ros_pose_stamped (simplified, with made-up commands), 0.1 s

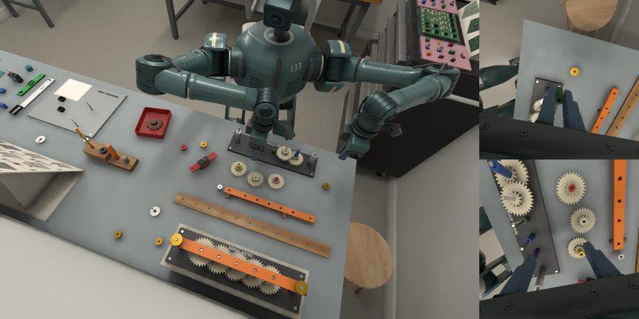R 356 -55 117, 0 1 -100, 96 -28 0, 77. L 397 209 163, 0 0 -100, 96 -30 0, 13. Base. Camera 795 -144 785, -50 4 -86, -2 100 5
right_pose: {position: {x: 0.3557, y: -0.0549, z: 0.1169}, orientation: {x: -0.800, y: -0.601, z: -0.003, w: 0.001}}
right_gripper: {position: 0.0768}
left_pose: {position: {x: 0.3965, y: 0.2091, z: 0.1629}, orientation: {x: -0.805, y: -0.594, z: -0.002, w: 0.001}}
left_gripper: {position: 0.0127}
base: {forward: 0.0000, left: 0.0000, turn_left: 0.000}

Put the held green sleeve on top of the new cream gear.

right_pose: {position: {x: 0.3696, y: -0.1023, z: 0.1163}, orientation: {x: -0.806, y: -0.592, z: 0.001, w: 0.000}}
left_pose: {position: {x: 0.3733, y: 0.1590, z: 0.1648}, orientation: {x: -0.807, y: -0.591, z: -0.001, w: 0.001}}
left_gripper: {position: 0.0003}
